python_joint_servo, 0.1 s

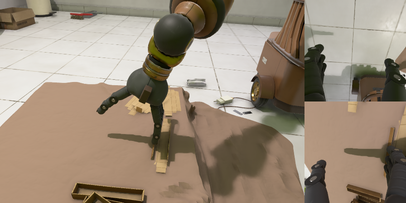R joints 24 33 36 10 -58 -108, 481 -678 56, 1 -37 -93, 0 93 -37, 126, tips 0 -75 145, 23 74 147, 0 74 147, -23 74 147. L joints 5 0 108 0 -114 90, 459 236 213, 0 0 -100, 0 -100 0, 126, tips 0 76 145, 23 -74 147, 0 -74 147, -23 -74 147. Torso joints 312. Camera 887 -578 375, -84 -10 -53, -14 99 4
right.servo_j([0.414, 0.575, 0.626, 0.180, -1.015, -1.891])
right.gripper.move(0.126)
right.move_thumb(0.000, -0.075, 0.145)
right.move_index(0.023, 0.074, 0.147)
right.move_middle(0.000, 0.074, 0.147)
right.move_ring(-0.023, 0.074, 0.147)
left.servo_j([0.091, -0.004, 1.892, -0.005, -1.983, 1.568])
left.gripper.move(0.126)
left.move_thumb(0.000, 0.076, 0.145)
left.move_index(0.023, -0.074, 0.147)
left.move_middle(0.000, -0.074, 0.147)
left.move_ring(-0.023, -0.074, 0.147)
torso.move(0.312)

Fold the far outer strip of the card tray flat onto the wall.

right.servo_j([0.418, 0.564, 0.618, 0.165, -1.008, -1.885])
left.servo_j([0.089, -0.002, 1.894, -0.002, -1.983, 1.571])
